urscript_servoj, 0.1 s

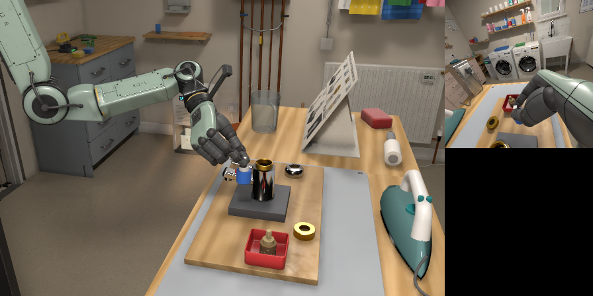R joints -11 7 94 -56 -89 137, 616 -107 178, 67 -31 -67, -42 -91 0, 0, tips 19 41 149, 23 63 151, 8 54 76, -13 51 68. Torso joints 841. Base. Camera 521 -963 607, 6 91 -42, 100 -6 0
servoj([-0.1880, 0.1222, 1.6490, -0.9821, -1.5480, 2.3883])
rq_move(255)
set_thumb([0.019, 0.041, 0.149])
set_index([0.023, 0.063, 0.151])
set_middle([0.008, 0.054, 0.076])
set_ring([-0.013, 0.051, 0.068])
set_torso([0.841])
set_base([0.000, 0.000, 0.0000])

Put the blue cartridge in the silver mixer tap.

servoj([-0.2422, 0.2173, 1.6072, -0.9963, -1.6278, 2.3765])
set_thumb([0.021, 0.056, 0.145])
set_index([0.025, 0.048, 0.145])
set_middle([0.008, 0.053, 0.076])
